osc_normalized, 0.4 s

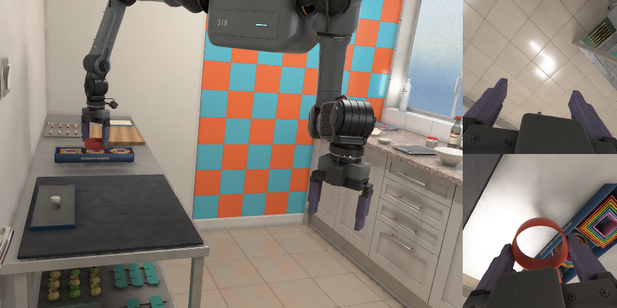R 119 -625 108, 1 0 -100, 27 -96 0, 80. L 274 421 190, 0 0 -100, 0 -100 0, 94. Base. Camera 1080 726 524, -78 -57 -26, -61 79 9

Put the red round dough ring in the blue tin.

[-0.265, -0.383, -0.065, -0.001, -0.010, 0.088, -0.64, 0.000, 0.000, 0.000, 0.000, 0.000, 0.000, -1.00, 0.000, 0.000, 0.000]
